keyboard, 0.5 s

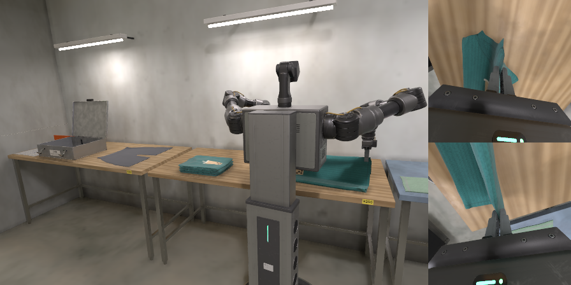R 840 492 1489, 1 100 1, 56 -1 83, 4. L 331 482 1833, 0 100 1, 55 -1 83, 5. Base. Camera 646, -1 23 97, 100 6 0

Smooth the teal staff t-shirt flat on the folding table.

R> a25 r38 s37 x4 L> a26 r39 s37
